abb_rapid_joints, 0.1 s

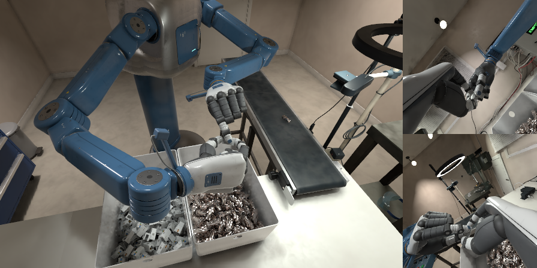R joints 37 71 -26 79 143 -76 0, 667 -481 316, -31 88 -36, 94 34 1, 17, tips 21 38 177, 22 90 179, 9 62 106, -14 57 94, -30 56 85. L joints 72 -5 -86 96 -17 -50 68, 658 -467 321, 67 -52 -52, -20 56 -81, 3, tips 22 -48 176, 23 -81 178, 9 -64 89, -15 -61 79, -31 -59 72. Torso joints 455. Camera 826 -852 745, -40 59 -70, 83 55 -2
T_ROB_R: MoveAbsJ [36.8,71.0,-26.3,79.2,142.9,-76.1,-0.3], vmax, fine, tool0;
T_ROB_R: g_MoveTo 17.0;
T_ROB_R: Set_thumb [21.1,37.7,176.5];
T_ROB_R: Set_index [21.7,90.5,178.8];
T_ROB_R: Set_middle [8.8,61.6,105.5];
T_ROB_R: Set_ring [-14.1,57.2,93.8];
T_ROB_R: Set_little [-30.4,55.7,84.7];
T_ROB_L: MoveAbsJ [72.3,-5.0,-85.7,95.9,-16.5,-50.2,68.2], vmax, fine, tool0;
T_ROB_L: g_MoveTo 3.0;
T_ROB_L: Set_thumb [22.2,-48.1,176.2];
T_ROB_L: Set_index [23.4,-80.5,178.4];
T_ROB_L: Set_middle [9.2,-64.4,89.4];
T_ROB_L: Set_ring [-14.7,-61.1,79.3];
T_ROB_L: Set_little [-31.1,-59.4,72.0];
Set_torso [454.6];

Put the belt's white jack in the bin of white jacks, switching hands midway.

T_ROB_R: g_MoveTo 0.2;
T_ROB_R: Set_thumb [22.7,54.1,172.5];
T_ROB_R: Set_index [24.2,74.8,173.7];
T_ROB_R: Set_middle [8.8,60.6,100.5];
T_ROB_R: Set_ring [-14.1,57.2,89.8];
T_ROB_R: Set_little [-29.4,55.7,80.8];
T_ROB_L: MoveAbsJ [72.3,-4.9,-85.7,96.0,-16.5,-50.2,68.1], vmax, fine, tool0;
T_ROB_L: g_MoveTo 0.0;
T_ROB_L: Set_thumb [22.7,-56.1,173.7];
T_ROB_L: Set_index [23.9,-72.0,175.4];
T_ROB_L: Set_middle [9.1,-64.3,89.2];
T_ROB_L: Set_ring [-15.1,-61.7,78.9];
T_ROB_L: Set_little [-30.4,-59.3,72.0];
